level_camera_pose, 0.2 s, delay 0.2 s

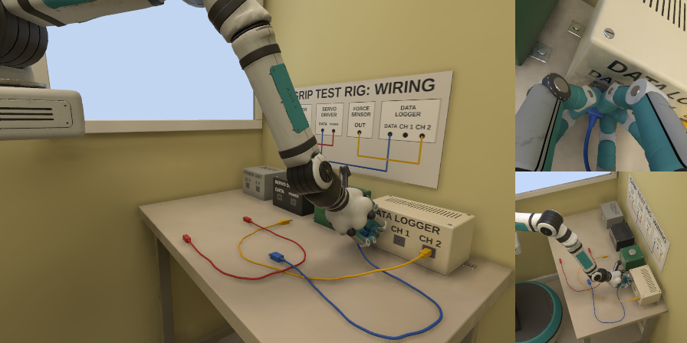R 269 264 621, 67 62 41, 27 31 -91, 8, tips 0 -11 141, 4 -2 137, 7 8 140, -1 15 142, -12 -11 143. Camera 315, 0 20 98, 100 -1 0
R567566405567562541527531409008t500500500i500500500m500500500r500500500l500500500

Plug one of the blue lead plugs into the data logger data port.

R570566407569558542528532409009t500517487i483506484m484479478r511472476l527519475
